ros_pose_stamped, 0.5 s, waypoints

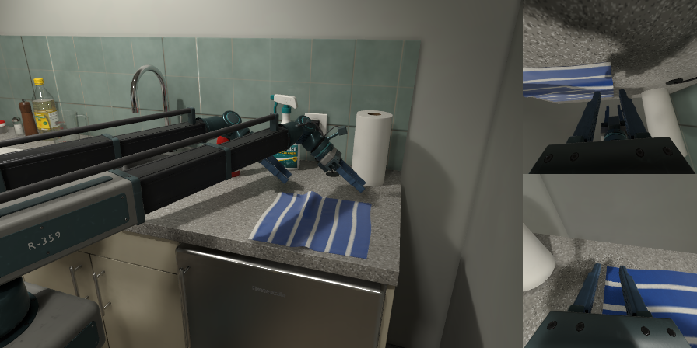R 838 -631 970, 3 -77 -64, -100 -4 0, 35. L 827 -406 971, 4 -77 -64, 100 4 0, 34. Camera -204 -693 1415, 87 31 -38, 33 -94 0
right_pose: {position: {x: 0.8378, y: -0.6313, z: 0.9697}, orientation: {x: 0.655, y: -0.626, z: 0.306, w: 0.293}}
right_gripper: {position: 0.0350}
left_pose: {position: {x: 0.8266, y: -0.4063, z: 0.9706}, orientation: {x: 0.627, y: 0.653, z: -0.293, w: 0.308}}
left_gripper: {position: 0.0344}

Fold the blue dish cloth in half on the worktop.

right_pose: {position: {x: 0.8377, y: -0.6317, z: 0.9402}, orientation: {x: 0.652, y: -0.625, z: 0.311, w: 0.296}}
left_pose: {position: {x: 0.8265, y: -0.4058, z: 0.9415}, orientation: {x: 0.624, y: 0.650, z: -0.298, w: 0.314}}
